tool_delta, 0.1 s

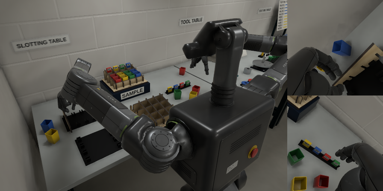R 319 430 974, 0 100 0, -54 0 84, 96, tips 15 -12 123, 21 106 124, 4 106 125, -13 107 122, -28 104 102. L -379 534 741, 9 98 -16, 84 1 54, 14, tips 15 -32 124, 23 -61 125, 6 -61 126, -10 -40 66, -22 -38 59. Base. Camera 634, -1 53 85, 100 1 0

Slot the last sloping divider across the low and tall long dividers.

R500500500 L518474508500501500501t500500500i500500500m500500500r500500500l500500500 B500500500
